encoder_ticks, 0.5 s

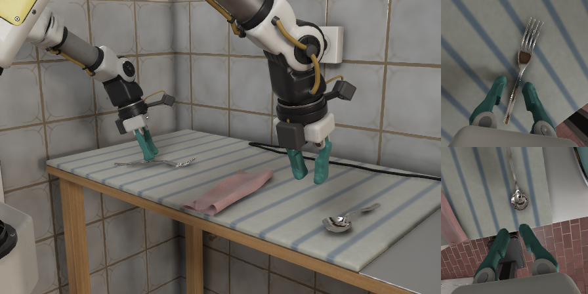R joints 13 25 -5 101 13 38 -28, 520 -301 108, 30 1 -95, 2 -100 -1, 17. L joints 12 57 8 63 14 51 -68, 633 197 31, 21 -27 -94, -79 -62 0, 28. Torso joints 622. Camera -87 -669 320, 72 65 -24, 67 -75 -1
2198,2333,1991,3197,2195,2483,1734,17,2186,2698,2141,2762,2203,2627,1274,28,622

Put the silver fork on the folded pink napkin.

2198,2333,1991,3197,2195,2483,1734,17,2185,2716,2146,2763,2202,2612,1259,28,622
